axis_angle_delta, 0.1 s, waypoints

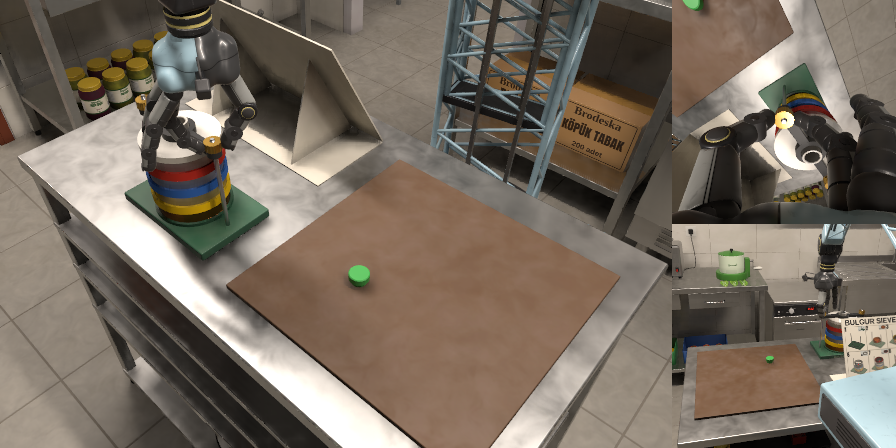R 825 -162 201, -1 0 -100, 72 -70 -1, 21, tips 0 -23 176, 30 95 176, 0 21 178, -30 95 176. Base. Camera 1326 393 718, -60 -40 -69, -55 84 -1

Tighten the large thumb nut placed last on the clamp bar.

position: 0.0 0.0 0.2; rotation: 0.00 0.00 -1.00 13.7; gripper: 0.6; thumb: 0.0 1.2 -0.4; index: 0.0 0.0 0.0; middle: 0.0 -2.0 -0.8; ring: 0.0 0.0 0.0
base: 0.0 0.0 0.0
